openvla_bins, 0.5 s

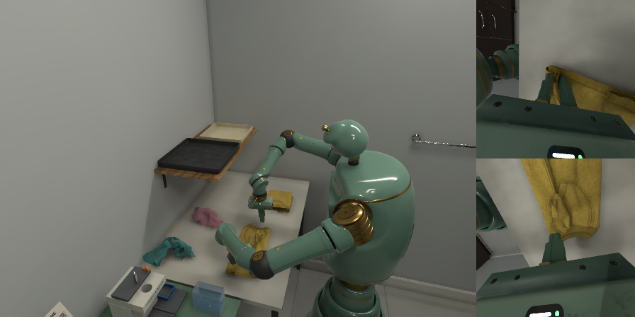R 119 300 1453, 12 91 40, -94 -2 33, 0. L 66 481 1269, 57 80 19, -76 43 49, 15. Base. Camera 1010, -3 -90 -43

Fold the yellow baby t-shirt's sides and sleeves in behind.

128 128 128 128 128 128 0 115 118 127 128 128 128 36 128 128 128
